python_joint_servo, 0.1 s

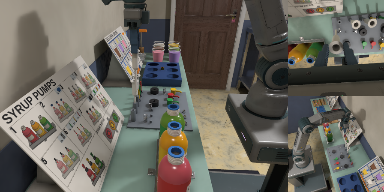R joints 4 20 19 81 -5 79 15, 566 113 1104, 0 1 -100, -1 -100 -1, 32. Torso joints 455. Camera 471 777 1265, 9 -89 -45, -100 -10 0
arm.servo_j([0.073, 0.349, 0.330, 1.413, -0.087, 1.387, 0.258])
arm.gripper.move(0.032)
torso.move(0.455)

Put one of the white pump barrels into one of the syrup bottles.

arm.servo_j([0.023, 0.282, 0.347, 1.394, -0.069, 1.473, 0.321])
arm.gripper.move(0.000)
